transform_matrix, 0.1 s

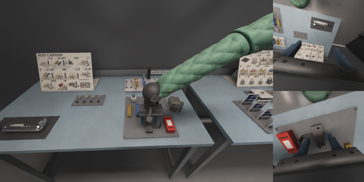R 497 -68 47, -1 0 -100, -3 100 0, 60. L 546 608 607, 0 0 -100, 0 100 0, 110. Base. Head 0 38. Camera 146 2 538, 79 0 -62, 0 -100 0
right matrix: -1.000 -0.027 -0.005 0.497 -0.027 1.000 -0.002 -0.068 0.005 -0.002 -1.000 0.047; gripper: 0.060
left matrix: -1.000 -0.001 -0.003 0.546 -0.001 1.000 -0.001 0.608 0.003 -0.001 -1.000 0.607; gripper: 0.110
base: 0.000 0.000 0.000
head: -0.003 0.658

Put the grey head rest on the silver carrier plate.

right matrix: -1.000 -0.027 -0.002 0.496 -0.027 1.000 -0.002 -0.068 0.002 -0.002 -1.000 0.025
left matrix: -1.000 -0.001 -0.001 0.544 -0.001 1.000 -0.001 0.609 0.001 -0.001 -1.000 0.607
